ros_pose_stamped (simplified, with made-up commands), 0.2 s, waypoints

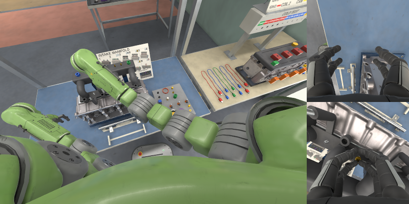R 513 204 258, 12 -7 -99, -61 78 -13, 0, tips 18 -5 146, 18 7 146, -18 8 147, -18 -8 147. L 334 518 149, 0 -1 -100, 98 18 0, 84, tips 18 50 146, 18 -50 147, -18 -50 147, -18 50 147. Base. Camera 95 -6 830, 45 -7 -89, -14 -99 0
right_pose: {position: {x: 0.5129, y: 0.2036, z: 0.2583}, orientation: {x: -0.328, y: 0.942, z: -0.055, w: 0.046}}
right_gripper: {position: 0.0000}
right_thumb: {thumb_x: 0.0184, thumb_y: -0.0055, thumb_z: 0.1461}
right_index: {index_x: 0.0184, index_y: 0.0074, index_z: 0.1462}
right_middle: {middle_x: -0.0184, middle_y: 0.0082, middle_z: 0.1470}
right_ring: {ring_x: -0.0184, ring_y: -0.0076, ring_z: 0.1471}
left_pose: {position: {x: 0.3338, y: 0.5181, z: 0.1489}, orientation: {x: 0.638, y: 0.770, z: -0.002, w: 0.002}}
left_gripper: {position: 0.0838}
left_thumb: {thumb_x: 0.0184, thumb_y: 0.0502, thumb_z: 0.1463}
left_index: {index_x: 0.0184, index_y: -0.0497, index_z: 0.1469}
left_middle: {middle_x: -0.0184, middle_y: -0.0498, middle_z: 0.1469}
left_ring: {ring_x: -0.0184, ring_y: 0.0504, ring_z: 0.1467}
base: {forward: 0.0000, left: 0.0000, turn_left: 0.000}

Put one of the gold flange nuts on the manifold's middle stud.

right_pose: {position: {x: 0.5131, y: 0.2038, z: 0.2549}, orientation: {x: -0.328, y: 0.942, z: -0.058, w: 0.049}}
right_gripper: {position: 0.0001}
right_thumb: {thumb_x: 0.0184, thumb_y: -0.0031, thumb_z: 0.1442}
right_index: {index_x: 0.0184, index_y: 0.0034, index_z: 0.1445}
right_middle: {middle_x: -0.0184, middle_y: 0.0018, middle_z: 0.1449}
right_ring: {ring_x: -0.0184, ring_y: -0.0014, ring_z: 0.1445}
left_pose: {position: {x: 0.3337, y: 0.5181, z: 0.1489}, orientation: {x: 0.638, y: 0.770, z: -0.002, w: 0.002}}
left_gripper: {position: 0.0843}
left_thumb: {thumb_x: 0.0184, thumb_y: 0.0500, thumb_z: 0.1463}
left_index: {index_x: 0.0184, index_y: -0.0500, index_z: 0.1469}
left_middle: {middle_x: -0.0184, middle_y: -0.0501, middle_z: 0.1469}
left_ring: {ring_x: -0.0184, ring_y: 0.0505, ring_z: 0.1467}
